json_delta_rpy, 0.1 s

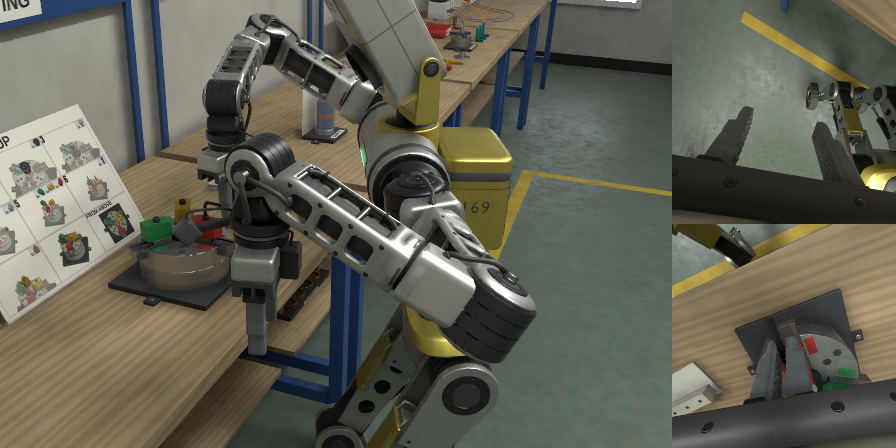R 345 -67 162, -1 -2 -100, 53 85 -2, 6. L 259 418 223, 0 0 -100, -13 -99 0, 62. Base. Camera 210 1190 725, -4 -90 -43, -100 4 2

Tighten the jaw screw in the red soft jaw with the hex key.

{"right": {"grip": 0.00}}
